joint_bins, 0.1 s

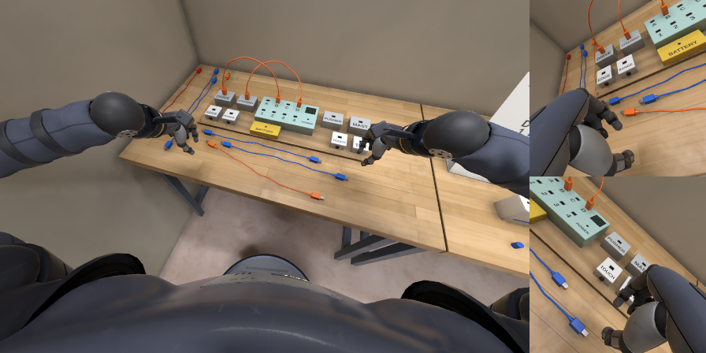R joints 63 73 -66 135 53 -73 66, 450 -242 888, 0 9 -100, 100 0 0, 17, tips 15 24 125, 15 69 126, 7 44 75, -10 40 66, -21 39 60. L joints 70 73 -73 135 53 -72 67, 451 240 887, 0 -9 -100, -100 0 0, 17, tips 15 -24 125, 16 -69 126, 6 -43 74, -10 -40 66, -22 -39 60. Torso joints 602. Base. Camera 117 5 1297, 51 4 -86, 8 -100 0

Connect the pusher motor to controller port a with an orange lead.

128 128 128 128 128 128 128 46 128 128 128 128 128 128 128 128 128 128 128 128 128 128 128 128 128 128 128 128 128 128 45 128 128 128 128 128 128 128 128 128 128 128 128 128 128 128 128 128 128 122
